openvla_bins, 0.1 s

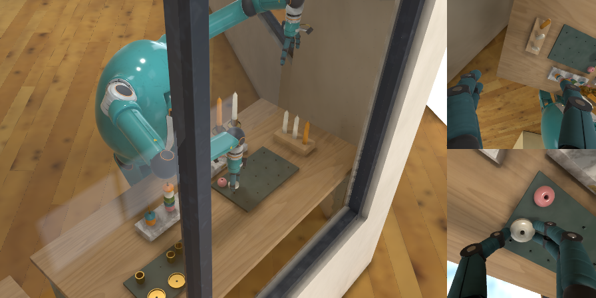R 40 132 1884, -1 75 67, 13 -66 74, 34, tips 0 -26 146, 12 25 147, -12 25 147. L 269 -393 2000, -1 75 66, -44 59 -67, 126, tips 0 75 145, 12 -74 147, -12 -74 147. Base. Camera 1432, 1 -75 -67

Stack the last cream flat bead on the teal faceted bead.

122 128 119 128 124 124 40 128 128 128 128 128 128 128 128 128 128 128 128 128 128 128 255 128 128 128 128 128 128 128 128 128 128 128 128
